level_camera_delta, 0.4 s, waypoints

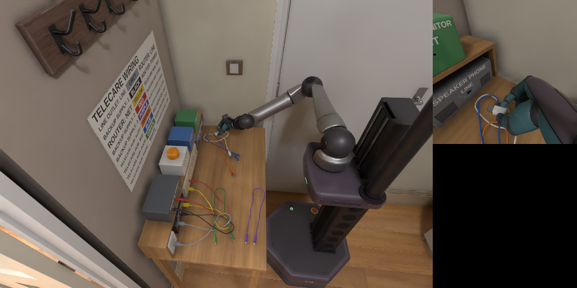R -50 987 1009, -58 81 -10, -16 0 99, 2, tips 15 36 124, 16 60 125, 7 45 62, -10 43 55, -22 42 50. Base. Camera 1845, -5 73 68, 100 6 0

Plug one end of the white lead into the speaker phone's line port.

R440513508501532500498t502515495i502484494m500500500r500499500l500500500 B500500500
